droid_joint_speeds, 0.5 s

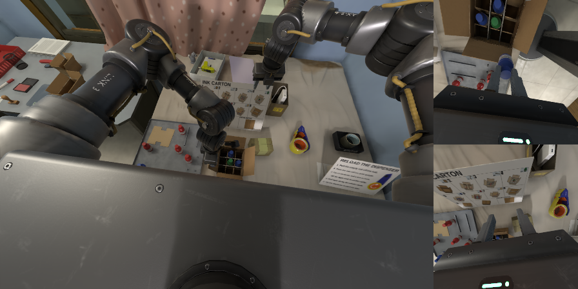R joints 95 13 -105 77 -72 -6 148, 645 -123 389, 26 0 -97, 11 -99 3, 46. L joints 85 -1 -118 122 -68 -18 -60, 318 53 265, 0 0 -100, -100 1 0, 22. Torso joints 940. Base. Camera 110 7 873, 41 6 -91, 14 -99 0

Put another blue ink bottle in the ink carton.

[0.00, 0.00, 0.00, 0.00, 0.00, 0.00, 0.00, 0.58, -0.29, -0.34, 0.00, -0.71, 0.03, 0.03, -0.29, 1.00, 0.001, 0.000, 0.000, 0.000]
